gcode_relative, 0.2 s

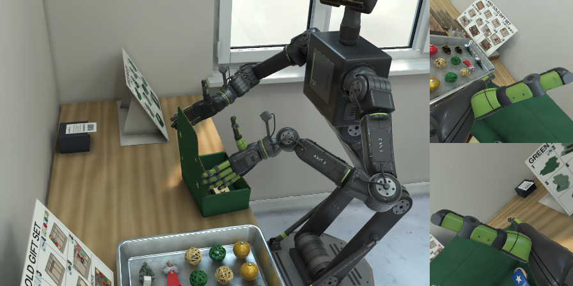R 530 -4 1017, 44 84 -32, 81 -53 -27, 96, tips 122 3 33, 26 141 99, 4 145 109, -18 145 97, -38 123 85. L 510 214 1018, 61 -72 -32, -67 -69 27, 96, tips 122 -1 32, 26 -141 99, 4 -145 109, -17 -145 98, -39 -125 83. Base. Camera 802 1416 1791, -20 -84 -51, -98 22 2

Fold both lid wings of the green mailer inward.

T1 G91 G1 X-5.9 Y1.2 Z-0.3 A-0.1 B0.1 C0.3 S96.0
T1 M100 (middle) -0.9 -1.8 1.9
T2 G91 G1 X-5.4 Y-2.1 Z-0.3 A0.0 B0.1 C-0.5 S95.6
T2 M100 (middle) 0.0 0.9 1.2
